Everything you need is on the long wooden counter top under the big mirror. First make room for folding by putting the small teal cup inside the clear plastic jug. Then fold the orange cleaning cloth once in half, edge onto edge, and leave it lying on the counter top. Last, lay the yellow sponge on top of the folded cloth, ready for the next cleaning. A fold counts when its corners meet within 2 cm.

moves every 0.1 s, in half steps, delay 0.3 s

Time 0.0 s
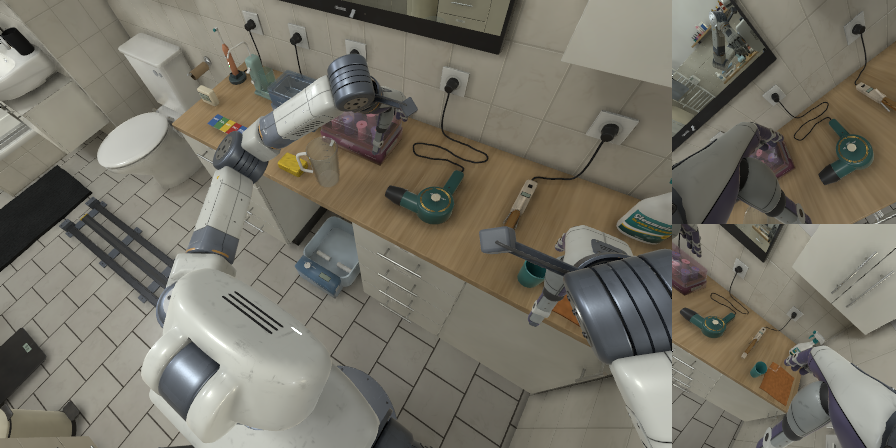C558 R557615293500600500558500582096t515488623i521606624m504606625r487607622l472604602e555583191 L512642395500600500442500418096t515512623i521394624m504394625r487393622l472396602e428638381

hold
Rm500498500
Ri498500500m500481499r500489501l500498501
Ri496500500m500456485r500458494l502476507
Ri495500500m502445462r502437467l506446496
Rm502460457r503450448l507439468
Ri498500500m502483470l505462455
Rm501496487l501489465
Rm500499494l500500486
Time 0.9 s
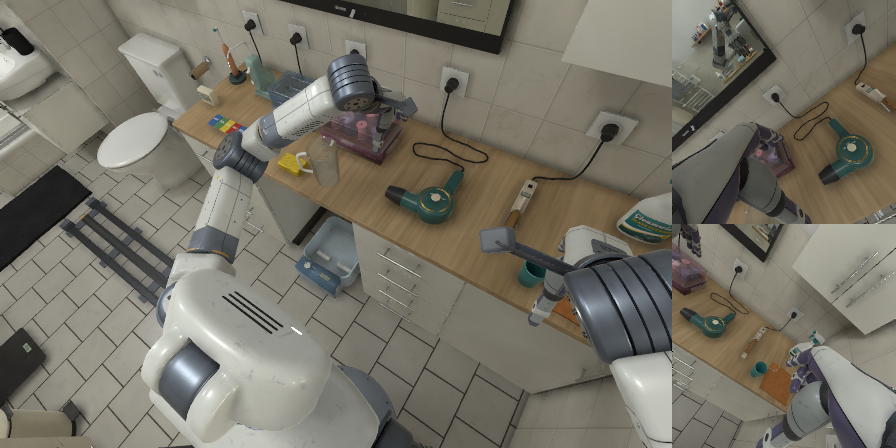C558 R557615293500600500558500582076t515488623i517605624m505552599r488550602l476562605e555583191 L512642395500600500442500418096t515512623i521394624m504394625r487393622l472396602e428638381

Rt500501500i500499500m500500495r500501495l500501494
R498500502t500512501i500489501
R493500505t500514501i500487501
R491500507t500515501i500485501
Rt500513500i500486500
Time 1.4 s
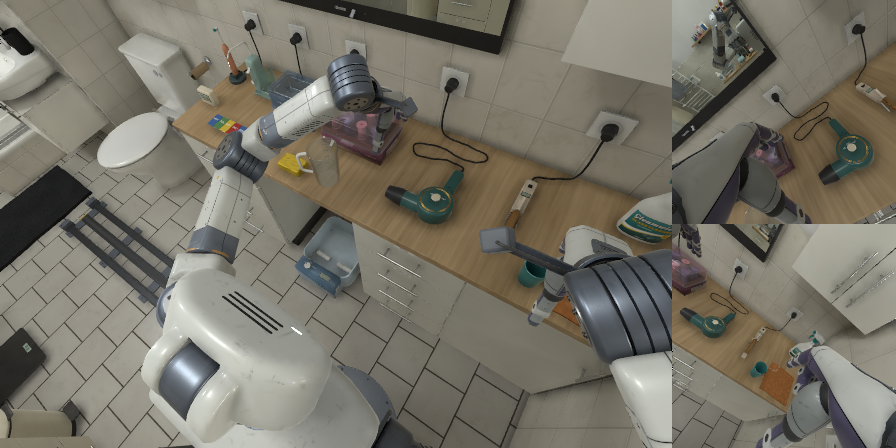C558 R557615293500600500558500582070t515489623i515604624m506544575r490540568l478538561e555583191 L512642395500600500442500418096t515512623i521394624m504394625r487393622l472396602e428638381

Rt500513500i500487500
Rt500513500i500488500
Rt500511500i500488500
Rt500509500i500495500
Rt500507500i500495500 B500502504
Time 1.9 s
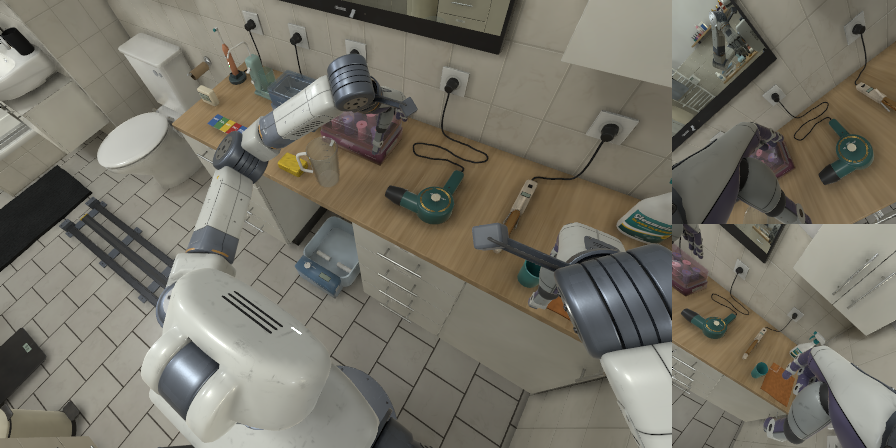C558 R556615294500600500558500582035t515512624i516580625m506544574r490540566l478539560e554582192 L512642395500600500442500418096t515512623i521394624m504394625r487393622l472396602e428638381

Rt500502500 B500507515
Rt500499500i500499500 B500514528
Rt500508498i500491498m500500499r500500498l500501499 B500520541
Rt500502500i500498500m500500501r500500499 B501526552
Rt501509498i501492498m500500499r500500498l501500498 B503530562
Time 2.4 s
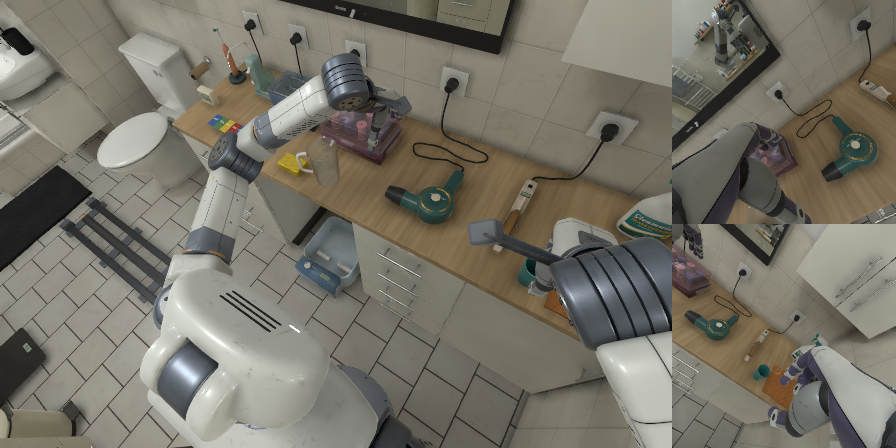C558 R555616296500600500556500583019t515523625i516571625m506544574r490540566l478539560e554582195 L509642396500600500444500417096t515512623i521394624m504394625r487393622l472396602e424638381

Rt500497501i499503501m500500501r500500501l501500501 B504533568
B505534573
Rl500500501 B507534574
B509532574
B511530571
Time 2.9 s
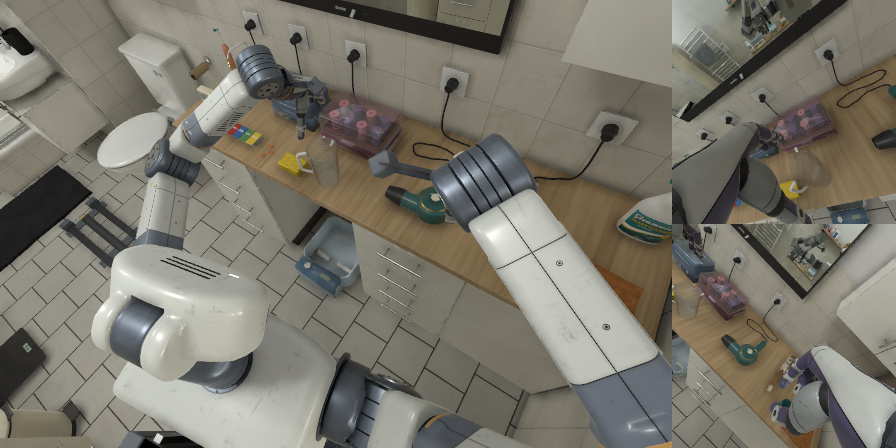C558 R528616328500600500536500593013t515527624i516566625m506543574r490540565l479539559e552582225 L460642415500600500465500406096t515512623i521394624m504394625r487393622l472396602e387638381

B511526566
B511522558
B510518549
B507513537
B505508524
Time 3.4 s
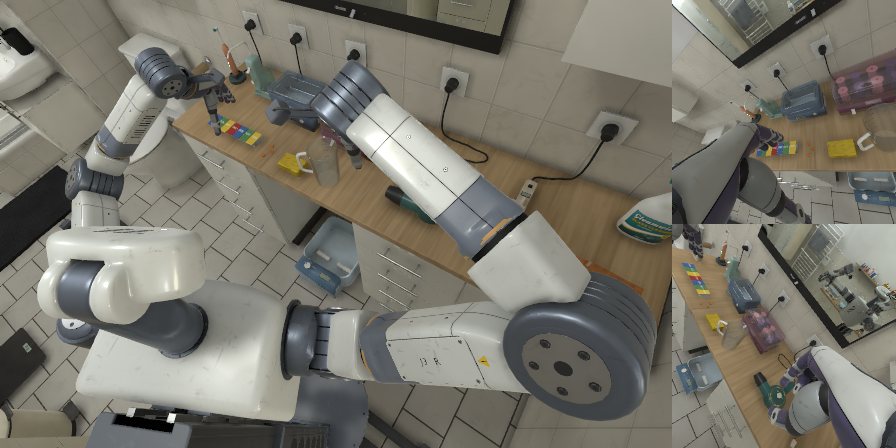C558 R492616360500600500510500600017t515524625i515569626m506543574r490540566l479539560e542582267 L404642425500600500491500400096t515512623i521394624m504394625r487393622l472396602e341638372

B503503511
hold
hold
hold
hold
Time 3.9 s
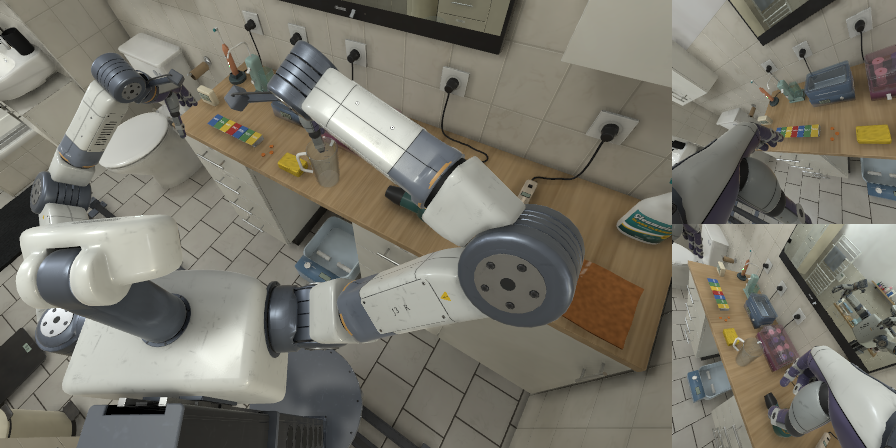C558 R478615369500600500499500600017t515524625i515569626m506543574r490540566l479539560e536582286 L383642426500600500501500400096t515512623i521394624m504394625r487393622l472396602e323638366

hold
hold
hold
hold
hold
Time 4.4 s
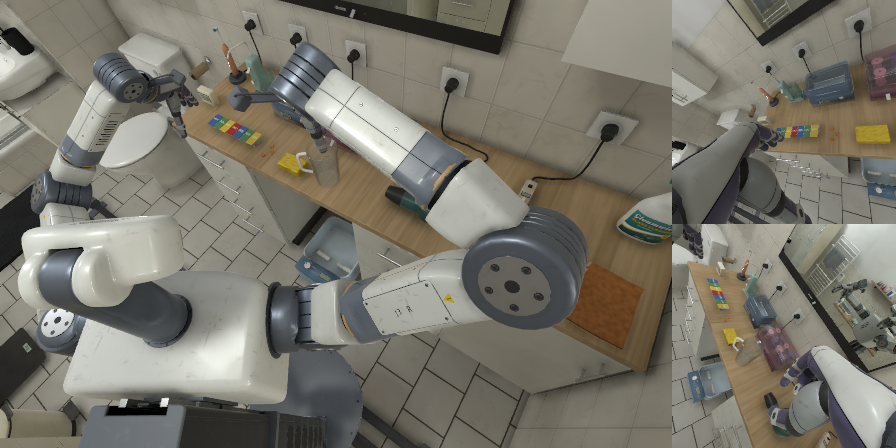C558 R478615369500600500500500600017t515524625i515569626m506543574r490540566l479539560e536582285 L384642425500600500501500400096t515512623i521394624m504394625r487393622l472396602e323638366

hold
hold
R502500502
R507498505502498500500
R514494511504496499500e515514507
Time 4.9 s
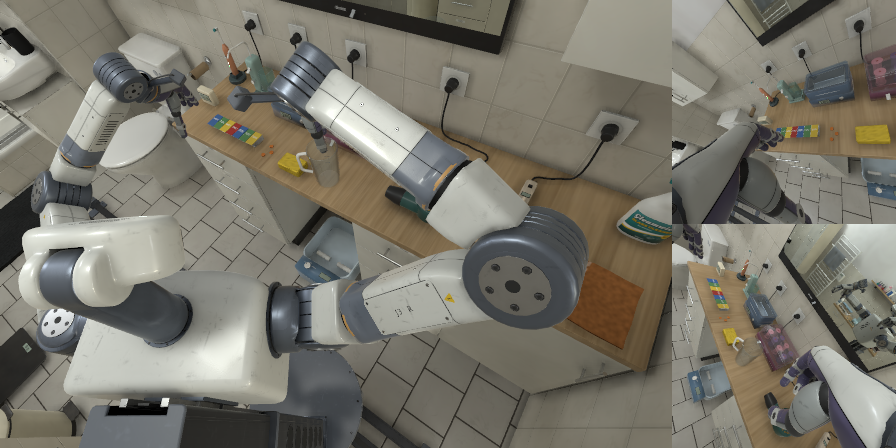C558 R478615369500600500500500600017t515524625i515569626m506543574r490540566l479539560e536582285 L384642425500600500501500400096t515512623i521394624m504394625r487393622l472396602e323638366

R526490516509496497500e524526512
R535486522511496498500e534536518
R548484530512494498500e539546521
R561482537514494498500e545554522
R575484539517496497500e547566522
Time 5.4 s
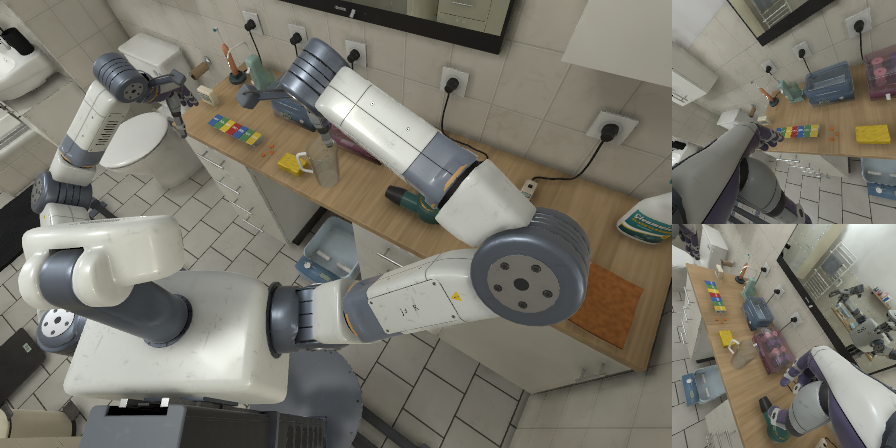C558 R482614372501600504497496600017t515524625i515569626m506543574r490540566l479539560e538585287 L384642425500600500501500400096t515512623i521394624m504394625r487393622l472396602e323638366

R590488544519500497500e551578523
R606494544521506497500e549590522
R623502543519510497500e547600520
R640516538517514495500e542610515
R655530532515520496500e537618510
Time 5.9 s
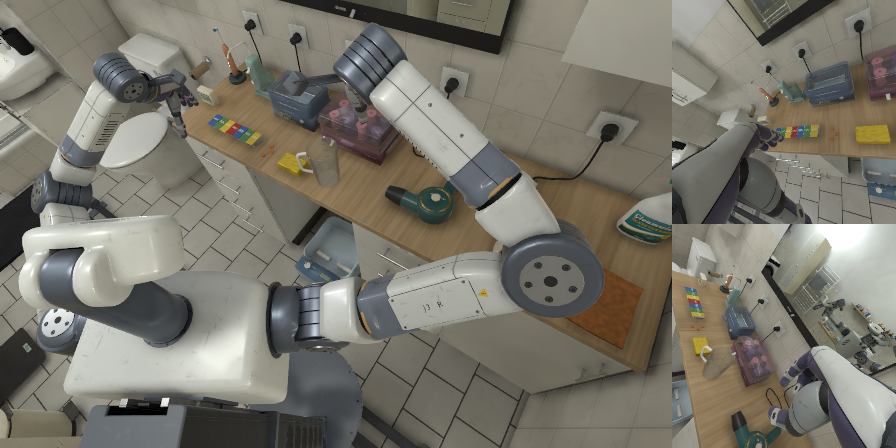C558 R497610381502599516494484598017t515524625i515569626m506543574r490540566l479539560e550600292 L384642425500600500501500400096t515512623i521394624m504394625r487393622l472396602e323638366

R665548522511526498500e528618505
R673568507505530497500
R678588491500534498500
R677606475494536499500e502626488
R669626458488538500500e492622476
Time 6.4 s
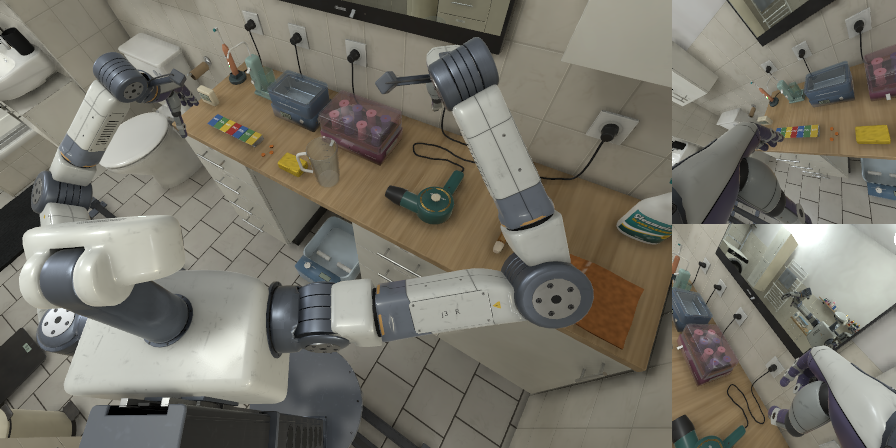C558 R538617390508595529510470595017t515524625i515569626m506543574r490540566l479539560e560628296 L384642426500600500501500400096t515512623i521394624m504394625r487393622l472396602e323638366

R658638439482538501500e485612469
R641642424479538503500e477606468
R622648411475536502500 L500502500
R601644404475534504500
R579634404475530506500
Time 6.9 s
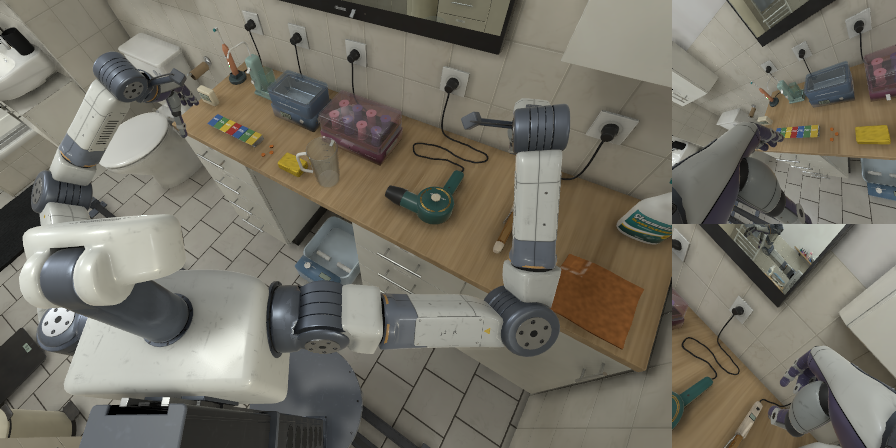C558 R581647380514597517539478590017t515524625i515569626m506543574r490540566l479539560e559659292 L384642426500600500501500400096t515512623i521394624m504394625r487393622l472396602e323638366

R561622405475526506500e469562468
R545604412477520504500e472552475
R531584426479516505500e475540480
R520564442483514503500e480528485
R513542462489510502500e488518490
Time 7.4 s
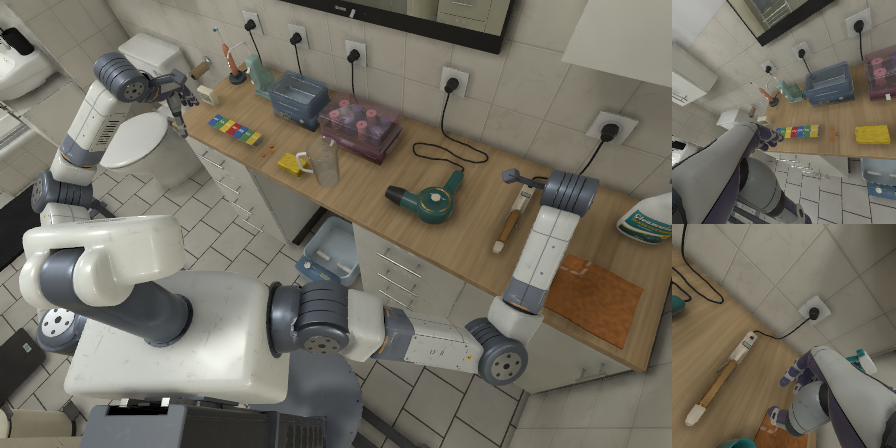C558 R603681356511599493562499579017t515524625i515569626m506543575r490540566l479539560e552680283 L384642426500600500501500400096t515512623i521394624m504394625r487393622l472396602e323638366

R506522479
hold
R500500500498500500500
R500498502
hold
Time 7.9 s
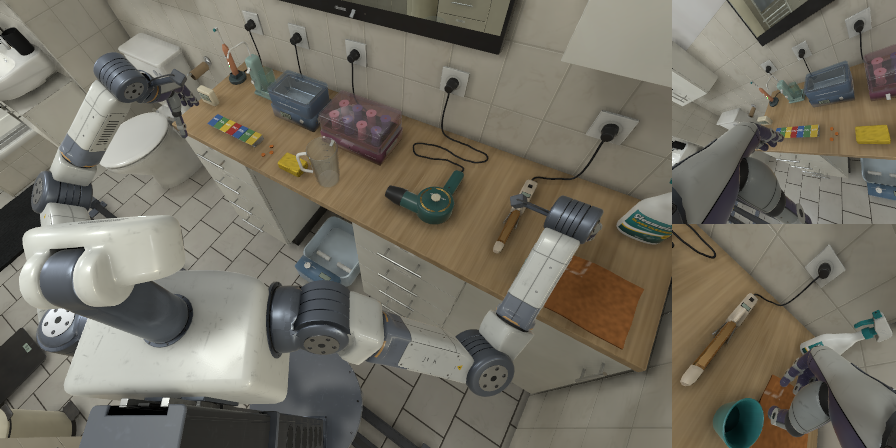C558 R607694344507598482568508573017t515524625i515569626m506543574r490540566l479539560e547688279 L384642426500600500501500400096t515512623i521394624m504394625r487393622l472396602e323638366

hold
hold
R496514497
R493528495
R491544492
R491550494
